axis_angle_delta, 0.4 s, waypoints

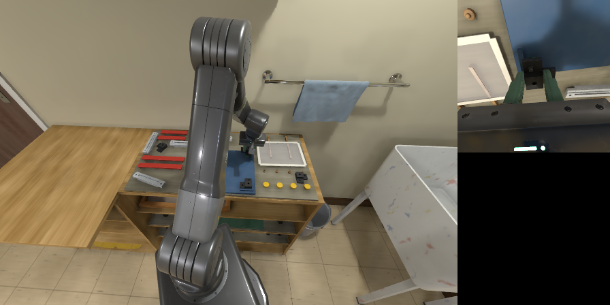R 455 -353 858, 29 -6 -95, 41 91 7, 29. Base. Camera -94 -31 1486, 65 -26 -72, -37 -93 0

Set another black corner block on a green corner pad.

position: 0.0 0.0 -0.4; rotation: 0.36 0.84 -0.40 0.1; gripper: 2.0
base: 0.0 0.0 0.0
